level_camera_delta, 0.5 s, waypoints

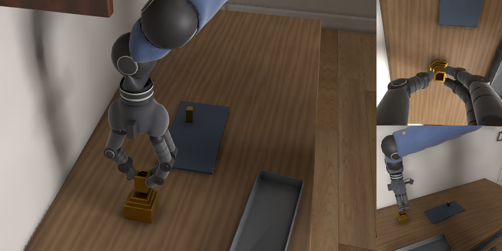R -84 726 798, 1 100 0, 98 -1 -21, 21, tips 0 -22 176, 15 22 178, -15 21 178. Camera 833, 1 61 79, 100 -1 0

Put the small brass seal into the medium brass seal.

R497502494500498500485t500511496i500492497m500492497
